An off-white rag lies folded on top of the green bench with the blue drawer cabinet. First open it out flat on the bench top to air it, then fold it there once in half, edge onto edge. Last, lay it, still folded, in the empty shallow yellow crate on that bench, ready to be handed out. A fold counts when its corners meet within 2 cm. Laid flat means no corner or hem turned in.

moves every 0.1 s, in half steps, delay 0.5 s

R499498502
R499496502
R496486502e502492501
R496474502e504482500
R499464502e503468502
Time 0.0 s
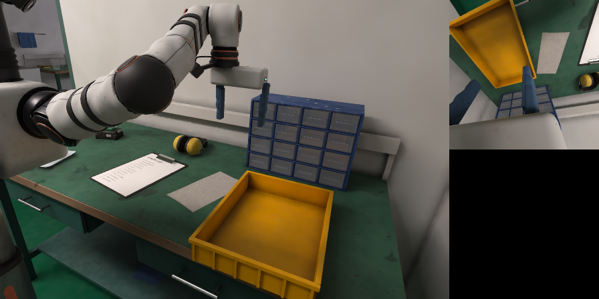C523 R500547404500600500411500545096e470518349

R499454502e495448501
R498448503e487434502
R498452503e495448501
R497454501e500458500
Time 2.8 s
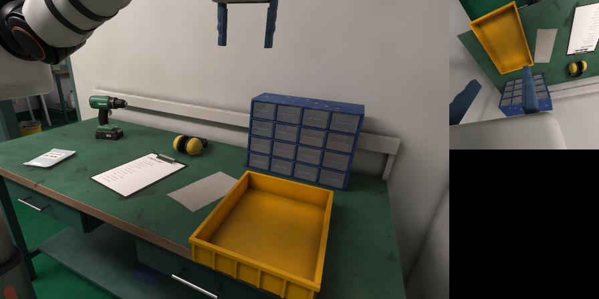C523 R500505404500600500411500545096e470476349

R544562550516556505500
R544576555516566508500e526568530
R544588559516574512500e520592536
R540602562517580515500e515598544
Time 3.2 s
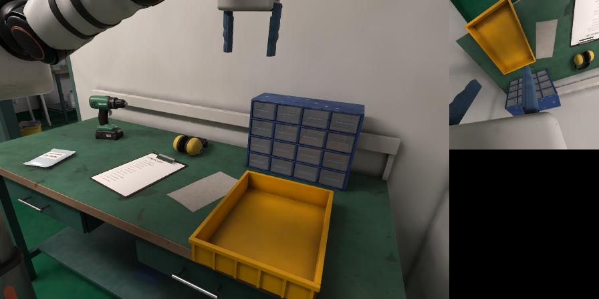C523 R505510409500600506421496561096e474483351

R533614565515586518500e506604544
R522626565513590522500
R509634562511592525500
R495640558507592527500
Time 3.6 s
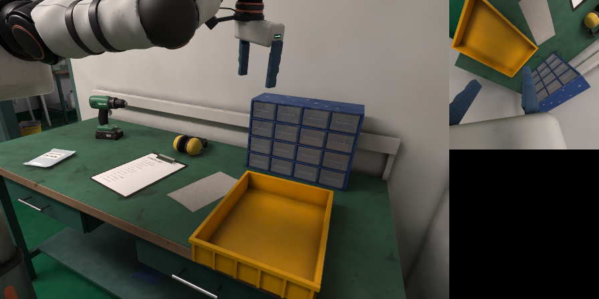C523 R515527420499598519459482590096e479499358

R482640552504590528500
R469636547501590526500
R461628537495588523500
R458616531492584521500
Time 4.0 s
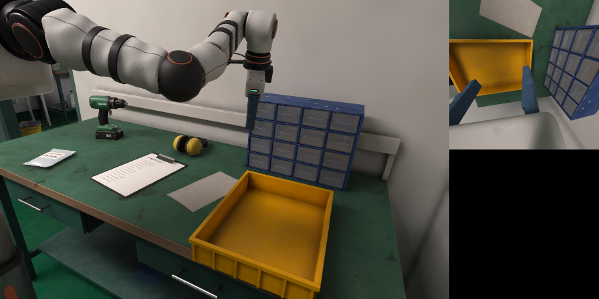C523 R521554434498596529528472592096e478523369

R457600525491576518500
R457584521492568514500
R458568515490558508500
R462552512491546506500
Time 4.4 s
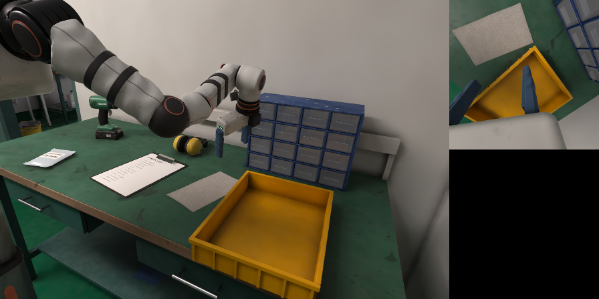C523 R515584444499595531584484552096e468543380

R469536509493534503500
R477524507496524502500
R486512503499512502500
R495502501500504500500
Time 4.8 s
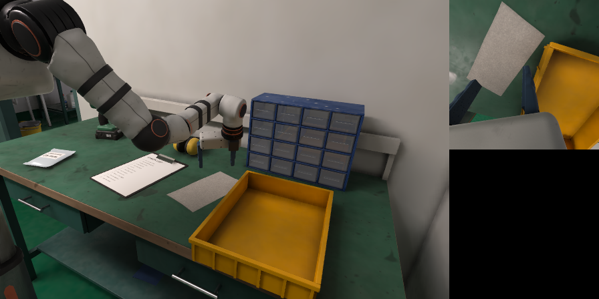C523 R506604449502597524600497502096e456553389

hold
hold
hold
hold
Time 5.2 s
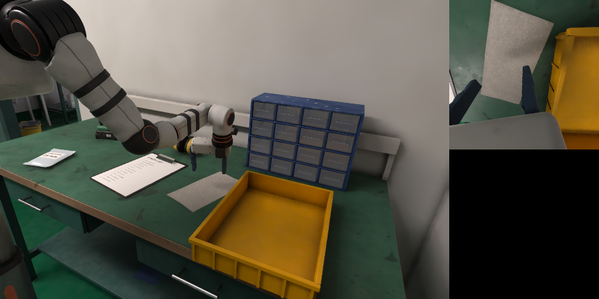C523 R502610451504598520599499483096e451556392

R496498500
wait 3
R497532501
R496560500
R496544500498500499500
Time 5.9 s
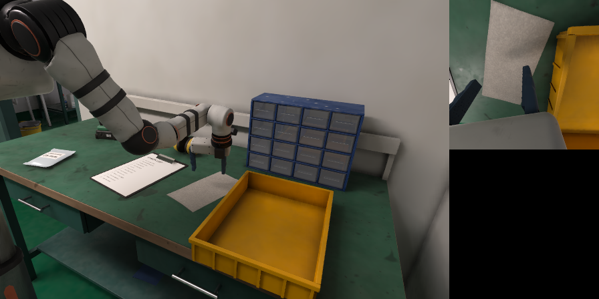C523 R501610451504598520598499483096e451556392

R498514499
hold
hold
hold
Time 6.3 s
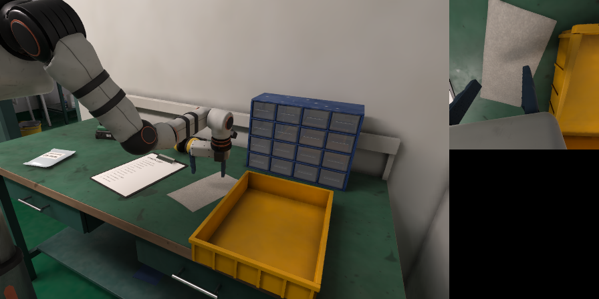C523 R501618451504598519598499483096e449557394

R497504501
R497508501
R498510499
R498510499
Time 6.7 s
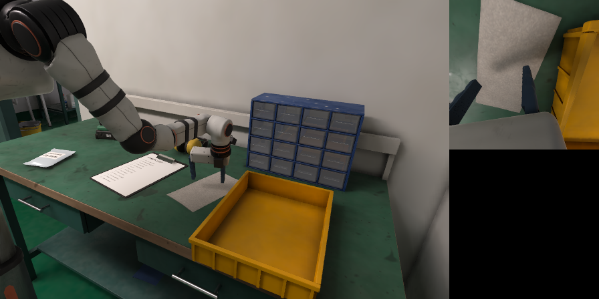C523 R501619451504598519598499483096e449557395

R497508501
R497508501
R498510499
R498510499
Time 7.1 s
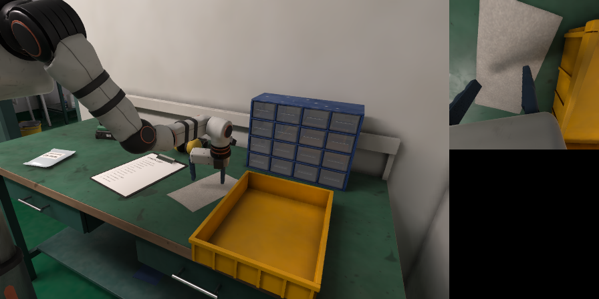C523 R501620451504598519598499483096e449557395

R498510499
R497510501
R497510501
R497508501
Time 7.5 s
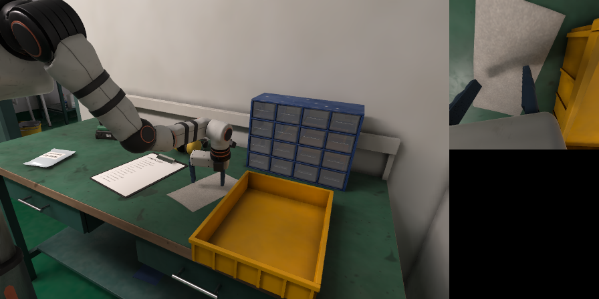C523 R501623451504598519598499483096e448557396

R498510499
R498510499
R498510499
R498510499
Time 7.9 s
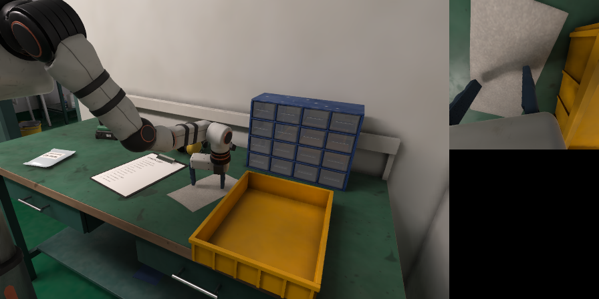C523 R501625451504598519598499483096e448557397

R498498499
hold
hold
hold
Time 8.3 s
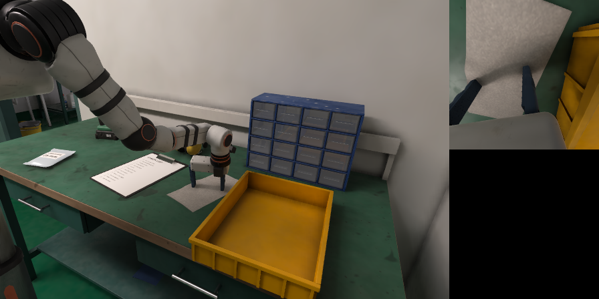C523 R501627451504598519598500483096e449556398

hold
hold
hold
R499502502
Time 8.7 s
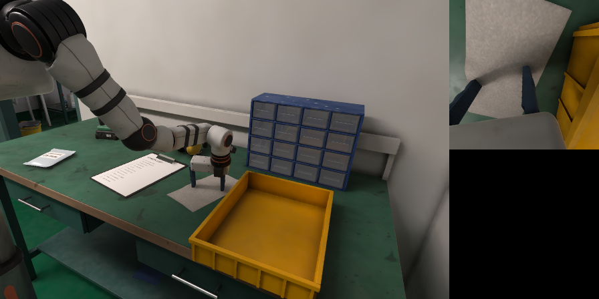C523 R501627451504598519598500483096e448556398

R497504501501498498500
R488504500501486498500
R479504499501474498500
R475504499499466497500
R473506495499464497500
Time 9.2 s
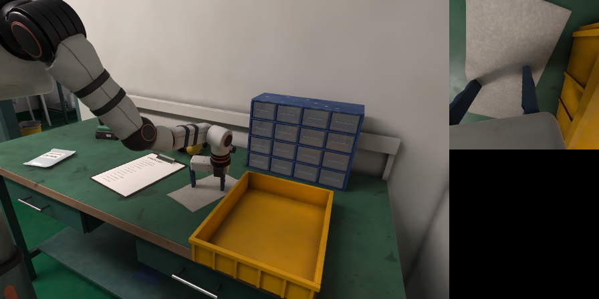C523 R501627451504598519599500483096e448556398

R473506495499466497500
R474506496499466497500
R473506495499464497500
R473506495499466497500
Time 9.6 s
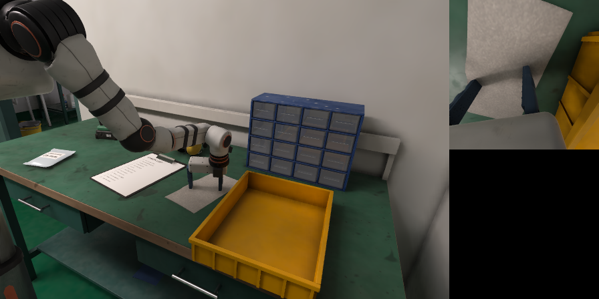C523 R498627451500598521600500500096e448557397

R473506495499466497500
R471506494500464496500
R472506492499464497500
R472506492499466497500
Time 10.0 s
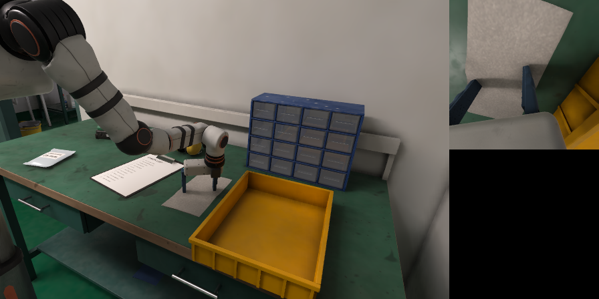C523 R492627450495598520597500526096e446558395

R472506492502466497500
R471506490502466497500
R471506490501466498500
R472506488501464498500
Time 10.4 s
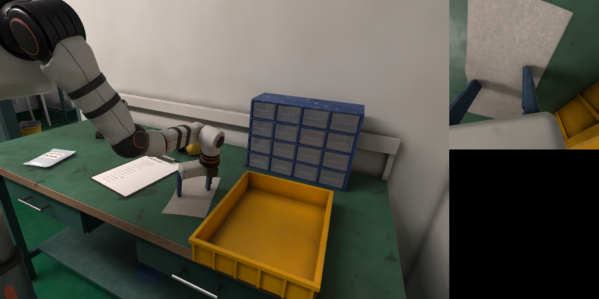C523 R486627449490598518587500550096e444559393

R472506488502464497500
R471506487502466497500
R470506484501466498500
R472506485501464498500
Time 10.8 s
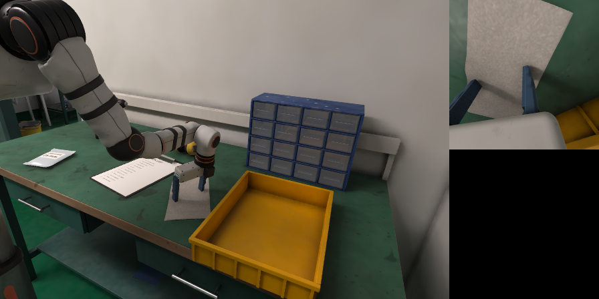C523 R480627448485598515571500570096e442561392

R473506483504466498500
R472506481503466499500
R472506481503464499500
R472506481503464499500
